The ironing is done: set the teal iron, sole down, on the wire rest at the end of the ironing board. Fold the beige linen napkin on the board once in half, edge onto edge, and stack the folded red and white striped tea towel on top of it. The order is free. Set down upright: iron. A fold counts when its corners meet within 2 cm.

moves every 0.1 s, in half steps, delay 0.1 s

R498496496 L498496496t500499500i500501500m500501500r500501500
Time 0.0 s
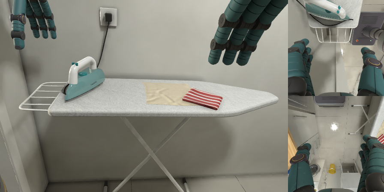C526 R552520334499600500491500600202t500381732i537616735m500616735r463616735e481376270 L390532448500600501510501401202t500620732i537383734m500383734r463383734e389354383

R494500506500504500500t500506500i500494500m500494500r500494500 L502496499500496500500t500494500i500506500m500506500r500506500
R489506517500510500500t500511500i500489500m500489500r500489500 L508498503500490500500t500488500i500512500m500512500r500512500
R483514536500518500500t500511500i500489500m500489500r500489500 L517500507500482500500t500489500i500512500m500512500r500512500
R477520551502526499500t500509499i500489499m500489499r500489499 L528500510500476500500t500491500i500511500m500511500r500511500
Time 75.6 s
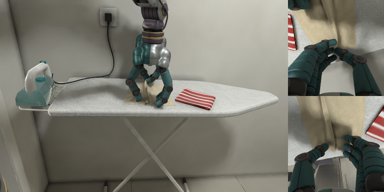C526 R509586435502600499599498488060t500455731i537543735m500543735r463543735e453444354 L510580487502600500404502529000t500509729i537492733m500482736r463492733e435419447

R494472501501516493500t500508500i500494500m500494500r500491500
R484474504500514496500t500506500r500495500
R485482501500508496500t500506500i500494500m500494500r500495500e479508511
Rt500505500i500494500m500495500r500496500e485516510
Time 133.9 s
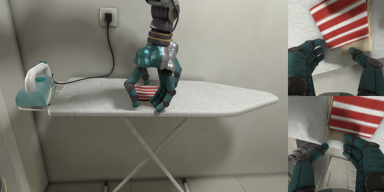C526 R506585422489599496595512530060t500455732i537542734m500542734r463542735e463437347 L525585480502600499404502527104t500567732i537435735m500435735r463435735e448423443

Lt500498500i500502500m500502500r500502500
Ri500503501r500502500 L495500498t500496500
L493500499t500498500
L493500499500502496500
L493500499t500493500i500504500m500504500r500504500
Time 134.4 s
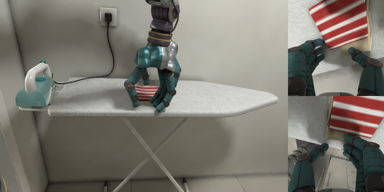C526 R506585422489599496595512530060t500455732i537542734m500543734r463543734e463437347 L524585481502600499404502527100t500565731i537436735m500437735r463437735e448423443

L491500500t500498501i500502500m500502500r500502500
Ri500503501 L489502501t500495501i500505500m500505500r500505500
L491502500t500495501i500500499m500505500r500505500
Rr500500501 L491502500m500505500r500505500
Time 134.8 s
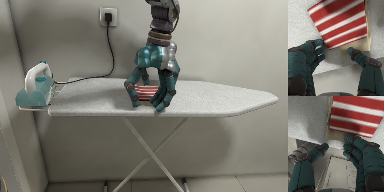C526 R506585422489599497595512530060t500455732i537542734m500543734r463544734e464437347 L523585481503600499404503527093t500561732i537438735m500439735r463439735e447422443

L491502500t500495500i500499500m500505500r500505500
L491502500497500495500t500495500m500505500r500505500
Ri500503501 L489504501t500495500m500505500r500505500
L491504500t500496500i500501500m500506500r500505500
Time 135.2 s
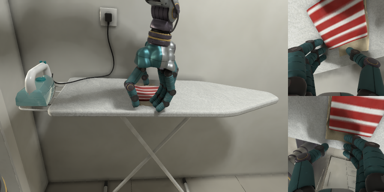C526 R506585422489599496595512530060t500455732i537542734m500543734r463543735e463437347 L521585481503600499404503527082t500555732i537437735m500446735r463446735e446422443

Rr500499500 L495504498500502496500t500499500i500502500m500502500r500501500
Lt500496499i500504499m500502499r500502499
Lm500502499r500502499
Ri500504501 Lt500496500i500504500
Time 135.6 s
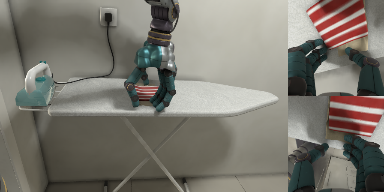C526 R506585422489599496595512530060t500455732i537543734m500543734r463543735e463437347 L520585482503600499404503527074t500552731i537438735m500450735r463449735e445422444

Rr500499499 Lr500501500
hold
Lt500497500i500502500m500501500r500501500
R498498496i500504502 L501502497r500501500
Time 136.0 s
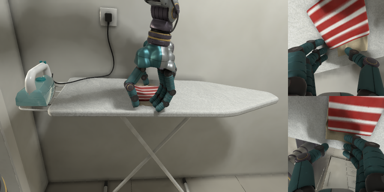C526 R506585422489599496595512530060t500455732i537543734m500543734r463542734e463437347 L520585482503600499404503527071t500550731i537441735m500451734r463451734e445422444

R496490497 L503492496t500496500i500502500m500501500r500501500
R496478497t500497500i500506501m500502500r500503500 L504480495t500497500
R499460498t500491500i500512500m500508500r500509500 L504464495t500503501i500499500m500496501r500496501
R499444494t500486500i500512499m500513500r500514501 L500450496t500515501i500493500m500487501r500487501
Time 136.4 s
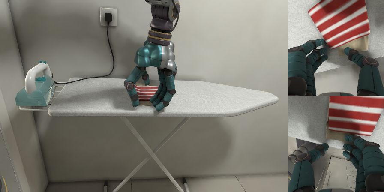C526 R506584422488599496595512530061t500454732i537546736m500543734r463543734e463436347 L521584482504600499404504527067t500548731i537442735m500452734r463452734e445421443

R499436480t500483500i500514499m500517500r500517501 L498436496t500522501i500490500m500481500r500482500
R500436462499502498500t500487500r500513500e488448486 L494430497r500485500
R504438435500506496500 L488420499499498503500t500511500
R504440414500508496500t500496500m500503500 L480412497499496503500
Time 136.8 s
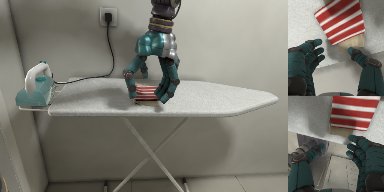C526 R506573419489599497595511530094t500438732i537561735m500560735r463560735e462425344 L521573481505600499404505528102t500566732i537434735m500436735r463436735e441413441

R506440400500508496500 L473402496500494504500e473454483
R507438397500508496500 L467396497500494504500m500499500
R507440397498508496500 L465400498499494507500
R508440399497510495500 L470410500498494505500
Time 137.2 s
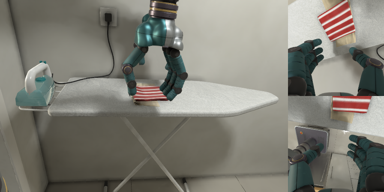C526 R507561400494600500597506524099t500435732i537563735m500562735r463563734e458403333 L516555481503600500403503524109t500570732i537433735m500433734r463433735e435401436

R508442399495510496500 L480434497498496505500
R509442401495508496500 L486456499
R507446406496506497500 L492478497499498503500
R505450416496506497500
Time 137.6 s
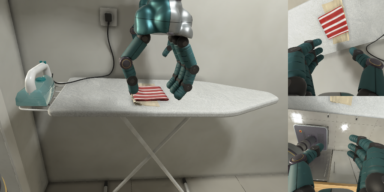C526 R509550380498600501598502518100t500435732i537563735m500562735r463563734e455386319 L511540481501600500402501522109t500570732i537433735m500433734r463433735e430393431

R504462435496506497500
R503474458 L499496498
R502486478496502500500
hold
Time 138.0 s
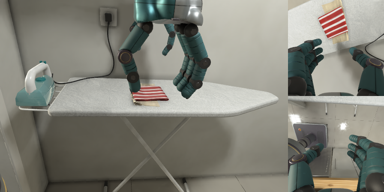C526 R510542367500600502599499514100t500435732i537563735m500562735r463563734e452377309 L511540481501600500402501521109t500570732i537433735m500433734r463433735e430393431

hold
hold
hold
hold
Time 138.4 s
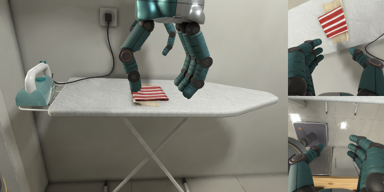C526 R510542366500600500599500514100t500435732i537563735m500562735r463563734e452377310 L511540481501600500402501521109t500570732i537433735m500433734r463433735e430393431

hold
R497498499
hold
hold
hold
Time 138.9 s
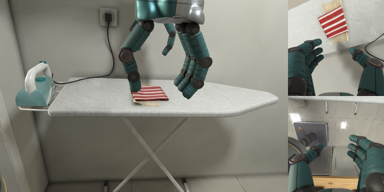C526 R510542366500600500599500514100t500435732i537563735m500562735r463563734e452377310 L511540481501600500402501521109t500570732i537433735m500433734r463433735e430392431

hold
hold
hold
hold
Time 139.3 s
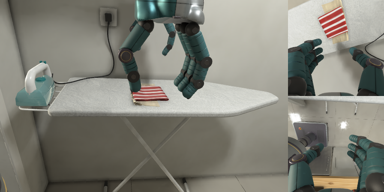C526 R510542366500600500599500514100t500435732i537563735m500562735r463563734e452377310 L511540481501600500402501521109t500570732i537433735m500433734r463433735e430392431

hold
hold
hold
hold
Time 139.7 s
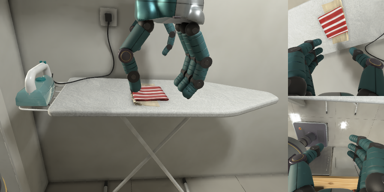C526 R510542366500600500599500514100t500435732i537563735m500562735r463563734e452377310 L511540481501600500402501521109t500570732i537433735m500433734r463433735e430392431

done
